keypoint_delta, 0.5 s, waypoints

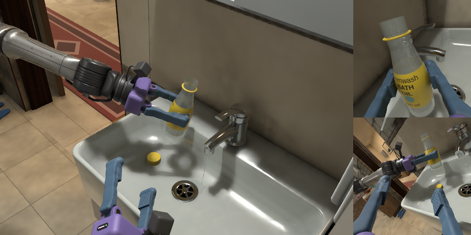R -60 433 350, 1 0 100, 57 82 -1, 74. L 28 462 576, 94 31 -14, -14 -2 -99, 46. Camera 1401, 2 64 77, 100 -3 0

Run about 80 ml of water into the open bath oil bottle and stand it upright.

R500500500 L539527562510447503510444483
